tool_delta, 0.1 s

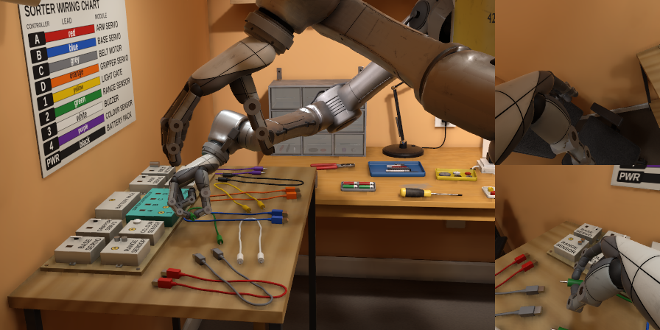R -139 482 1240, 7 84 -54, -99 0 -13, 0, tips 18 39 122, 24 60 123, 7 48 68, -11 46 61. L -43 207 778, 0 100 0, 98 0 21, 104, tips 9 10 133, 25 -112 135, 6 -113 135, -11 -113 131. Base. Camera 545, -1 28 96, 100 4 0

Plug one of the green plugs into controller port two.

R500500500500500500500t501512495i498489493m500501499r500501499 L500500500 B500500500
